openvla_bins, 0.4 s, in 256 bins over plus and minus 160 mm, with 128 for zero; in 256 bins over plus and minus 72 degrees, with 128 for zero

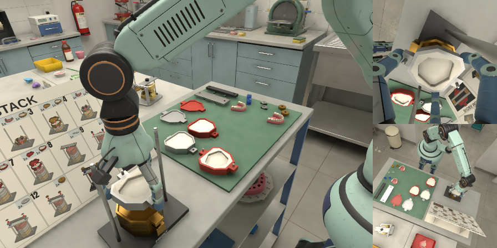R -103 130 483, 5 84 53, -73 -33 60, 106, tips 0 -68 147, 49 30 146, -48 29 147. Base. Camera 476, -5 -84 -53

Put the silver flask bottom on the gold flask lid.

129 141 135 128 128 128 164 128 128 128 128 128 128 128 128 128 128 128 128
